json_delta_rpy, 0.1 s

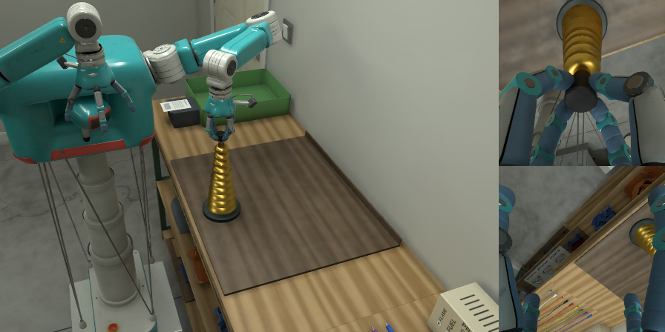R 351 51 451, 0 0 -100, 0 100 0, 126, tips 0 -73 123, 72 0 123, 0 72 123, -72 0 123. L 301 363 297, 0 0 -100, 92 40 0, 22, tips 0 17 123, 19 0 123, 0 -17 123, -16 0 123. Base. Camera 1346 36 998, -75 30 -60, 35 94 3

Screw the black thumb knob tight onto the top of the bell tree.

{"left": {"position": {"x": 0.1, "y": -0.1, "z": 1.6}, "grip": 0.05}}
